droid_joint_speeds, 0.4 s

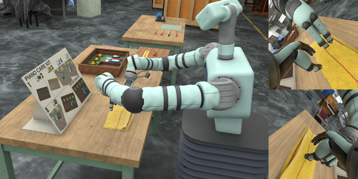R joints 61 37 -44 104 101 -86 9, 467 -17 72, 1 1 -100, 16 99 1, 45, tips 13 11 104, 18 68 105, 4 68 105. L joints 88 40 -81 79 -80 57 120, 537 7 51, 0 -1 -100, -2 100 -1, 44, tips 12 -11 104, 18 -68 105, 3 -68 105. Torso joints 225. Base. Camera 224 1110 725, 17 -88 -45, -98 -21 4

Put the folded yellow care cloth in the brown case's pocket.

[0.00, -0.16, -0.05, -0.22, 0.16, -0.05, -0.47, 0.44, 0.000, 0.000, 0.000, 0.000, 0.000, 0.000, 0.000, 0.000, 0.000, -0.05, -0.09, -0.03, -0.08, -0.02, -0.05, -0.03, 0.45, 0.000, 0.000, 0.000, 0.000, 0.000, 0.000, 0.000, 0.000, 0.000, 0.000, 0.000, 0.000, 0.000]
